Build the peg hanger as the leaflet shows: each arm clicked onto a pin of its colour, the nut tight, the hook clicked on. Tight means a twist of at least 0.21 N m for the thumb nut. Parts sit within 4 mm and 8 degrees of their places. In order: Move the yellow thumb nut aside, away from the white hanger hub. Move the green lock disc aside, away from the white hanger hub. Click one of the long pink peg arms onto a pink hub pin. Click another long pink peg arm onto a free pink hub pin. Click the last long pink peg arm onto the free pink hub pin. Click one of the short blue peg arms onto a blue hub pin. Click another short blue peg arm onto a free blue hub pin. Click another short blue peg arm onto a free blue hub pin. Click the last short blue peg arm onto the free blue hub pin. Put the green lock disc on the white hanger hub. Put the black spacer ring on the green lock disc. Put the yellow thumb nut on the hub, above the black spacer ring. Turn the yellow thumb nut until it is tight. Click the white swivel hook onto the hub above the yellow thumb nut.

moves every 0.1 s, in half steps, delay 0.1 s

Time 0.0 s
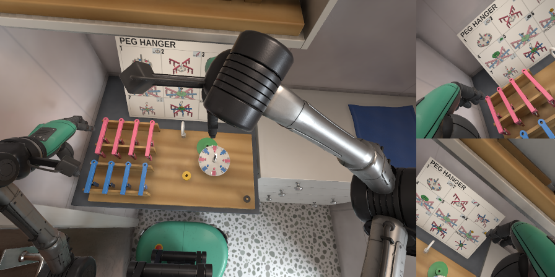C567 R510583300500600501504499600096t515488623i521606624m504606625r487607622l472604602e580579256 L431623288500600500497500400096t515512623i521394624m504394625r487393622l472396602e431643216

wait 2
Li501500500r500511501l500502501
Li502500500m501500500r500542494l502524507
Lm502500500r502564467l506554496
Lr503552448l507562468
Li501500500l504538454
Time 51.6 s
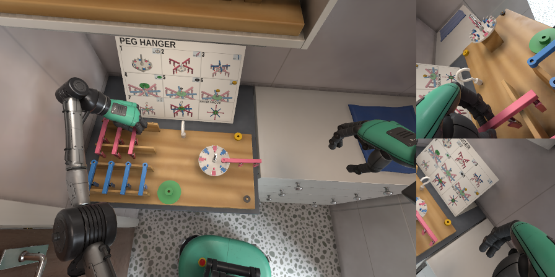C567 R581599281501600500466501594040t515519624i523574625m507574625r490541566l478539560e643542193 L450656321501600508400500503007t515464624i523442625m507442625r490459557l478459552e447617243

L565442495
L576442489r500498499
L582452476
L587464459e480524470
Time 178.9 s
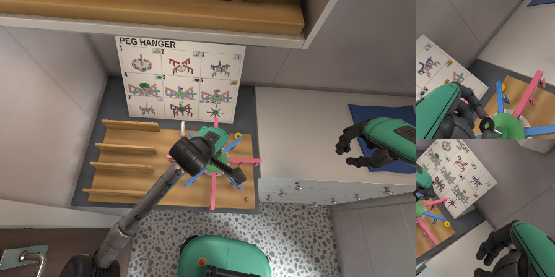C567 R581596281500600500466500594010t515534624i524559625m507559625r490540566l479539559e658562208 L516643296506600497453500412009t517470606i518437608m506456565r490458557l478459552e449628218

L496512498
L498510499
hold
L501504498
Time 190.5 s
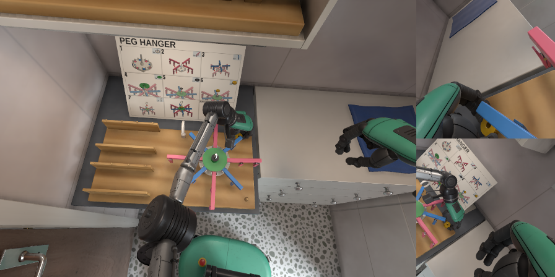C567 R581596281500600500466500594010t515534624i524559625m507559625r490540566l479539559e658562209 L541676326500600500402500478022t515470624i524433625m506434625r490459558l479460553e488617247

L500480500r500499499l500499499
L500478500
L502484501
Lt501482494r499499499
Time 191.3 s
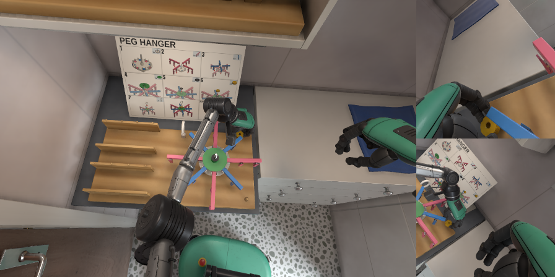C567 R581596281500600500466500594010t515534624i524559625m507559625r490540566l479539559e658562209 L541672326500600500402500478022t515470624i524433625m506434625r490458556l478459551e486617247

Le476478511
L496500498e476474511
Le478474510
Le482472512
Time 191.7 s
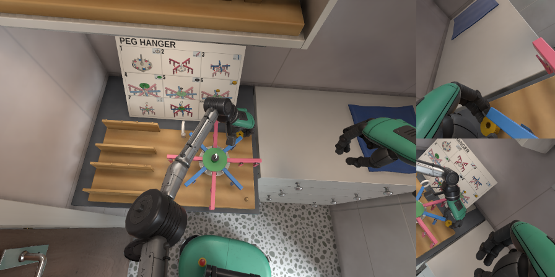C567 R581596281500600500466500594010t515534624i524559625m507559625r490540566l479539559e658562208 L541671326500600500402500478022t515470624i524433625m506434625r490458556l478459551e481611249

Le484472513
L497500501e486470512
L497500501e491470511
Le493470512
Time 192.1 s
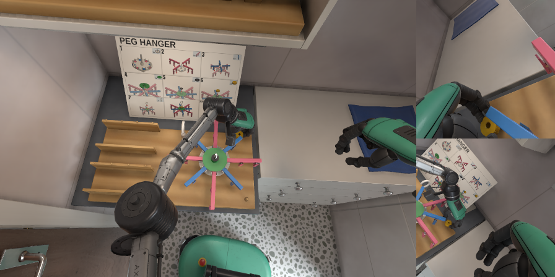C567 R581596281500600500466500594010t515534624i524559625m507559625r490540566l479539559e658562208 L541672326500600500402500478022t515470624i524433625m506434625r490458556l478459551e479605252

Le493470510
L498500499e496470509
L497494501e497472507
L497484501
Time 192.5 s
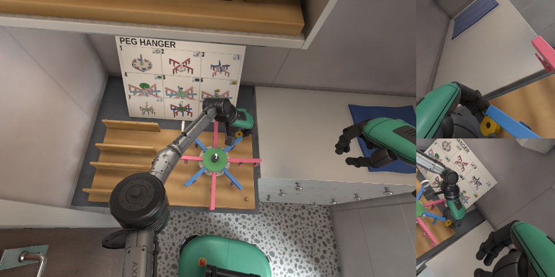C567 R581596281500600500466500594010t515534624i524559625m507559625r490540566l479539559e658562208 L541671326500600500402500478022t515470624i524433625m506434625r490458556l478459551e478599254

L500472500500498500500
L500458500
L500448500
L501444498
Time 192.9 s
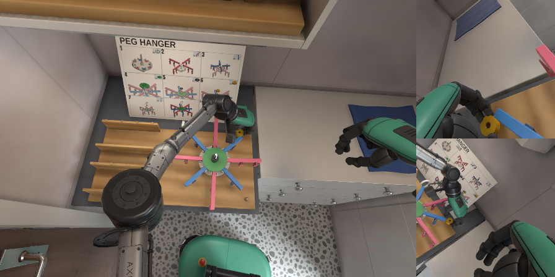C567 R581596281500600500466500594010t515534624i524559625m507559625r490540566l479539559e658562209 L541664326500600500403500477022t515470624i524433625m506434625r490458556l478459551e474595255

L500444500
L500446500500498500500
L496450498500490500500
L491466490500472500500
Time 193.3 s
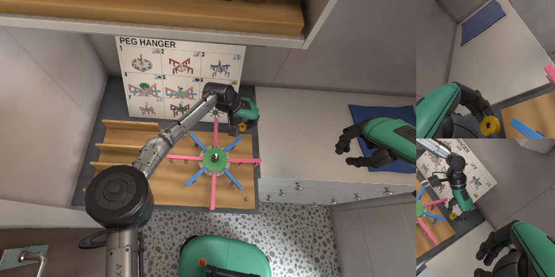C567 R581596281500600500466500594010t515534624i524559625m507559625r490540566l479539559e658562209 L541653326500600500403500476022t515470624i524433625m506434625r490458556l478459551e470590255

L487482484500456500500e445464485
L484488480500448500500
L484486480501448498500
L485486478501448498500
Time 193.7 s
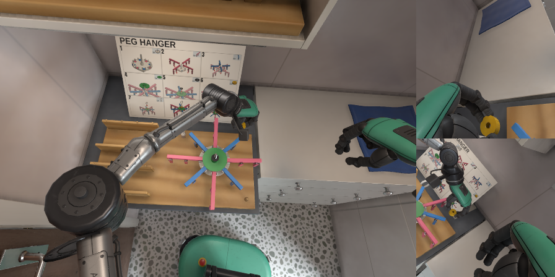C567 R581596281500600500466500594010t515534624i524559625m507559625r490540566l479539559e658562209 L538648323500600500416500446022t515470624i524433625m506434625r490458556l478459551e459582252

L485486478500448500500
L487486479500448500500
L486488481500448500500e486478492
L486488481500446500500e490480493
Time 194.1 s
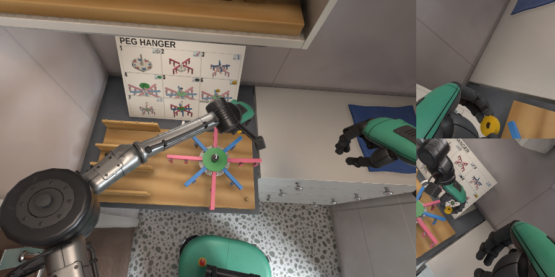C567 R581596281500600500466500594010t515534624i524559625m507559625r490540566l479539559e658562209 L535646318500600500442500419021t515470624i524433625m506434625r490458556l478459551e454576249

L486486481503446499500
L484488480502448501500
L486486483502448501500
R500498500 L486488481500448500500
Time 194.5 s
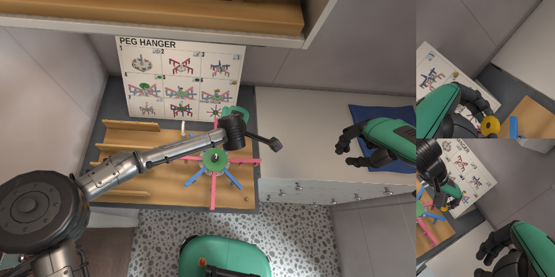C567 R581596281500600500466500594010t515534624i524559625m507559625r490540566l479539559e658562209 L531643314500600501477501403021t515470624i524433625m506434625r490458556l478459551e453575249

L486490481500448500500
L486488481500446500500e518490510
L485490478499446502500
L485490478499448502500
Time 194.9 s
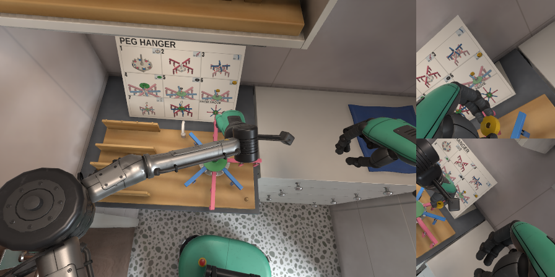C567 R581596281500600500466500594010t515534624i524559625m507559625r490540566l479539559e658561208 L528641310500600501516501401021t515470624i524433625m506434625r490458556l478459551e456574250

L483492478499448502500
L484490476499448502500e523498512
Re500500500 L483490478499448502500e527488514
L483494478499448502500e528492512
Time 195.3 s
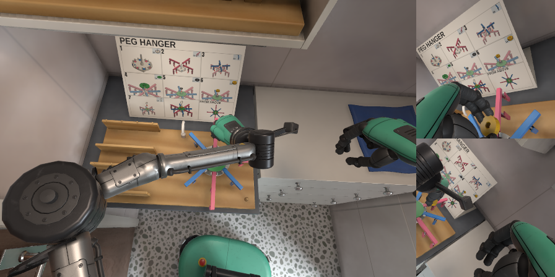C567 R581596281500600500466500594010t515534624i524559625m507559625r490540566l479539559e658563209 L524639305499600501552502415021t515470624i524433625m506434625r490458556l478459551e461574252

L485488478500446500500e524494510
Re500498500 L484496476497446501500t503482494m500510496e523504512
L483494478497448501500e520506509
L484488480500448500500e521480507
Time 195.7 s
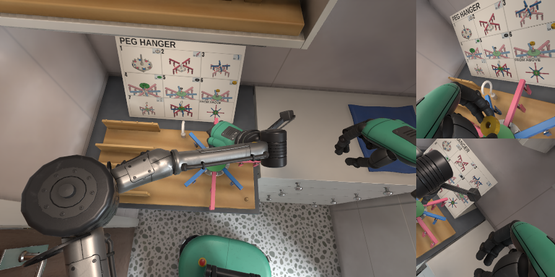C567 R581596281500600500466500594010t515534624i524559625m507559625r490540566l479539559e658561208 L521638300498600500581502441021t515470624i524433625m506434625r490458556l478459551e465573254

L483500478499448502500e525478508
Re501492498 L487494484499452502500e526466505
L489506485497460501500e526472505
L493516491500474500500
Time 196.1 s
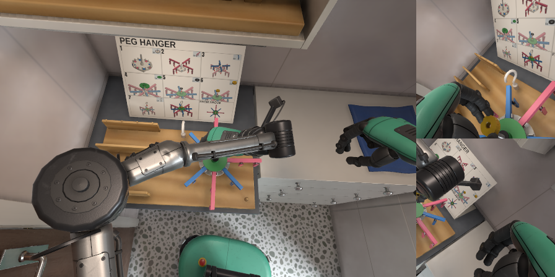C567 R581596281500600500466500594010t515534624i524559625m507559625r490540566l479539559e658561208 L518637296498600500597502474021t516470624i524433625m506434625r490458556l478459551e470567255

L497514497500486500500
hold
L500502500
hold
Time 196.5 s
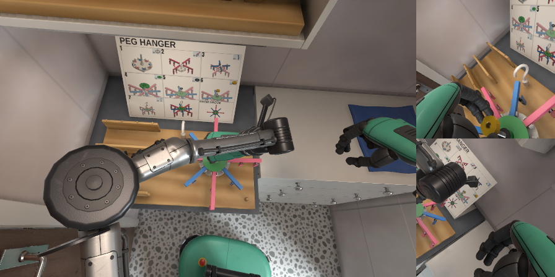C567 R581596281500600500466500594010t515534624i524559625m507559625r490540566l479539559e658561208 L517640295498600499599502484021t516470624i524433625m506434625r490458556l478459551e471568256

hold
L503504499501500498500
L503508497
L504510495501500498500
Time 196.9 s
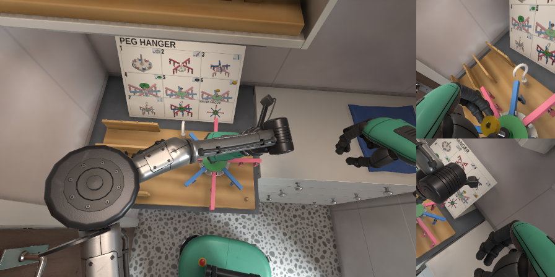C567 R581596281500600500466500594010t515534624i524559625m507559625r490540566l479539559e658561208 L517641295498600499599501484021t516470624i524433625m506434625r490458556l478459551e471569256

L504508495502500496500
L503506497
L501506498
L500508500t501482494
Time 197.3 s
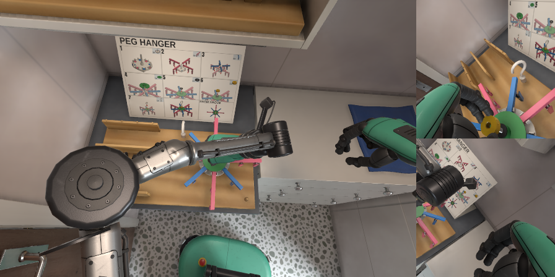C567 R581596281500600500466500594010t515534624i524559625m507559625r490540566l479539559e658561208 L518643295500600500599500484021t516470624i524433625m506435625r490458556l478459551e471570256

L500508500
L500508500
L500508500
hold
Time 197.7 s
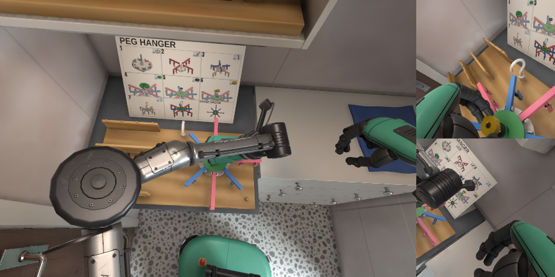C567 R581596281500600500466500594010t515534624i524559625m507559625r490540566l479539559e658561208 L518644295500600500599500484021t515470624i524433625m506434625r490458556l478459551e471571256

L501502498
hold
hold
L500510500
L500518500
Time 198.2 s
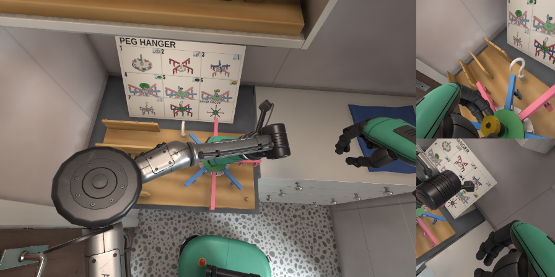C567 R581596281500600500466500594010t515534624i524559625m507559625r490540566l479539559e658561208 L518645295500600500599500484021t515470624i524433625m506434625r490458556l478459551e472571256

L500518500
L501514498
hold
hold
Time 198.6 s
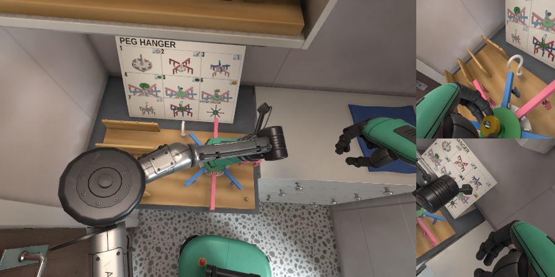C567 R581596281500600500466500594010t515534624i524559625m507559625r490540566l479539559e658561208 L518649295500600500599500484021t515470624i524433625m506434625r490458556l478459551e472573256

hold
L498500499500524500500
L496500498500550500500e471480492
L496498498500574500500
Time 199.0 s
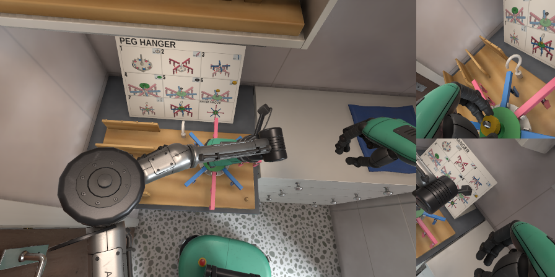C567 R581596281500600500466500594010t515534624i524559625m507559625r490540566l479539559e658561208 L518649295500600500596500472021t515470624i524433625m506434625r490458556l478459551e469571255

L494498499498592499500
L494498499498602499500e424476463
L493498501500604500500t500482494
L494498499500604500500
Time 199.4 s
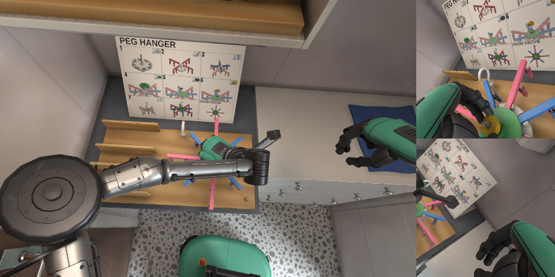C567 R581596281500600500466500594010t515534624i524559625m507559625r490540566l479539559e658562208 L517648295500600500557500418021t516470624i524433625m506435625r490458556l478459551e454567248

L494500499498604499500e408514437
L494502499498602499500e416530436
L494500499500600500500
L494500499500592500500
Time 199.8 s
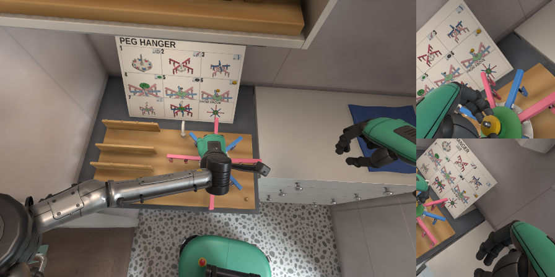C567 R581595281500600500466500594010t515534624i524559625m507559625r490540566l479539559e658560208 L516648295500600499484499401021t516470624i524433625m506435624r490458556l478459551e438570236

L496502500499582497500
L496502500499572497500
L497502503498566499500
L497500503498564499500t499482494m501509496e499518502
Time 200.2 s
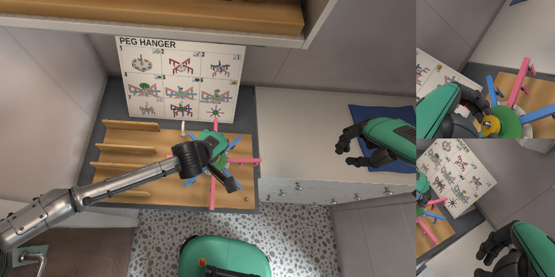C567 R581596281500600500466500594010t515534624i524559625m507559625r490540566l479539559e658561208 L516648296500600500431500427021t516470624i524433625m506435624r490458556l478459551e435569232

Re500502500 L497500503498564499500e500538504
L497500503498570499500e507550509
L497500503498576499500e517546520
L497502503498584499500
